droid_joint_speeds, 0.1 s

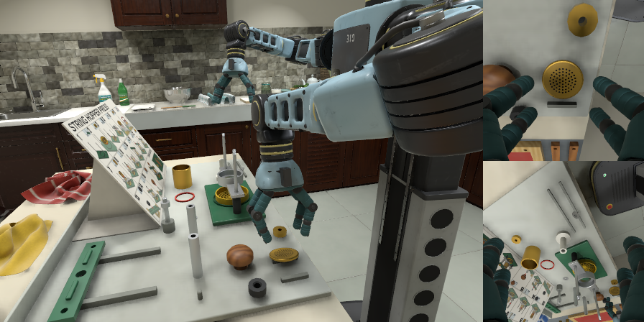R joints 84 88 -70 126 -74 89 60, 377 -293 252, 9 24 -97, -94 35 0, 112, tips 18 -66 131, 19 66 131, -19 66 131, -19 -66 131. L joints 77 61 -100 135 -111 93 -94, 310 228 72, -4 22 -97, -99 -17 0, 56, tips 18 36 131, 19 -36 131, -19 -36 131, -19 36 131. Torso joints 755. Base. Camera 398 680 377, -3 -94 -34, -100 5 -4

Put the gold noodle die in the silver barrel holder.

[0.00, 0.00, 0.00, 0.00, 0.00, 0.00, 0.00, 0.00, 0.000, 0.000, 0.000, 0.000, 0.000, 0.000, 0.000, 0.000, 0.000, 0.000, 0.000, 0.000, -0.13, 0.00, -0.10, -0.09, -0.20, -0.13, -0.02, 0.49, 0.000, 0.000, 0.000, 0.000, 0.000, 0.000, 0.000, 0.000, 0.000, 0.000, 0.000, 0.000, 0.000, 0.000, 0.000, 0.00]
